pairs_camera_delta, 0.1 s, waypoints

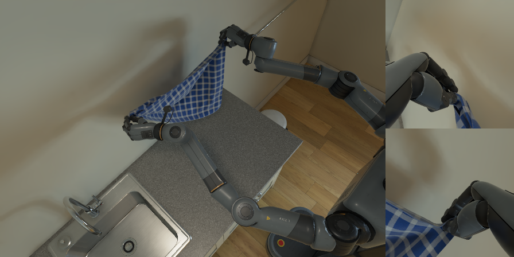R 130 -386 1191, -45 0 89, -60 -74 -30, 0, tips 14 39 124, 24 50 125, 6 51 126, -13 48 121. L -245 -36 1033, -56 -44 70, 82 -42 39, 0, tips 15 -39 123, 24 -52 125, 6 -51 126, -13 -47 121. Camera 2276, -11 -50 -86

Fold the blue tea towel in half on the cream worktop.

R: position x=+1 y=-1 z=-1 rotation rx=+0.0 ry=+0.1 rz=+0.0 thumb thumb_x=+7 thumb_y=+35 thumb_z=-17 index index_x=-2 index_y=-21 index_z=-11 middle middle_x=+0 middle_y=-13 middle_z=-7 ring ring_x=+0 ring_y=+0 ring_z=+0 | L: position x=+0 y=-1 z=+0 rotation rx=-0.1 ry=+0.3 rz=+0.0 grip=+1 thumb thumb_x=+6 thumb_y=-33 thumb_z=-17 index index_x=-2 index_y=+20 index_z=-10 middle middle_x=+0 middle_y=+13 middle_z=-7 ring ring_x=+0 ring_y=-1 ring_z=+0
